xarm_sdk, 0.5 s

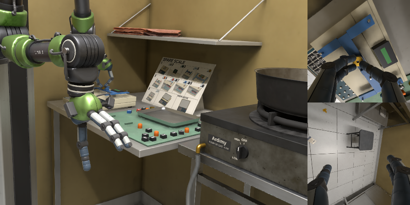R 335 -398 148, 48 -34 -81, 66 -47 59, 126, tips 0 -75 146, 12 74 147, -12 74 147. L 63 726 106, 0 1 -100, 99 14 0, 6, tips 0 10 142, 12 -14 146, -12 -12 145. Base. Camera 498 -1076 423, -8 97 -21, 99 9 5
right.set_servo_cartesian([334.7, -397.9, 148.1, 144.2, -0.1, 54.8])
right.set_gripper_position(850)
right.move_thumb(0.0, -74.9, 145.6)
right.move_index(11.5, 73.7, 146.7)
right.move_middle(-11.5, 73.7, 146.7)
left.set_servo_cartesian([62.5, 726.0, 106.0, -180.0, -0.5, 98.2])
left.set_gripper_position(38)
left.move_thumb(0.0, 9.6, 141.9)
left.move_index(11.5, -14.3, 146.3)
left.move_middle(-11.5, -12.1, 145.3)
base.move(0.0, 0.0, 0.0)

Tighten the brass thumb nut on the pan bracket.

right.set_servo_cartesian([334.9, -397.5, 148.2, 144.2, -0.1, 54.8])
right.move_thumb(0.0, -74.8, 145.6)
right.move_index(11.5, 73.6, 146.8)
right.move_middle(-11.5, 73.6, 146.8)
left.set_servo_cartesian([64.8, 726.2, 104.3, -179.9, -0.5, 88.5])
left.set_gripper_position(0)
left.move_thumb(0.0, -11.4, 130.0)
left.move_index(11.5, 8.6, 136.1)
left.move_middle(-11.5, 6.9, 136.3)
base.move(0.1, -0.1, 0.0)
